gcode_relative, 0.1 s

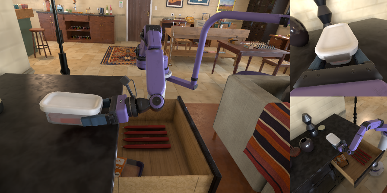R 605 176 275, 69 -70 -19, -71 -70 0, 79. Camera 843 595 594, -68 -56 -48, -66 75 6

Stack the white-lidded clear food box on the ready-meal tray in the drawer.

G91 G1 X0.3 Y-0.3 Z5.2 A-0.4 B-0.2 C0.0 S68.6
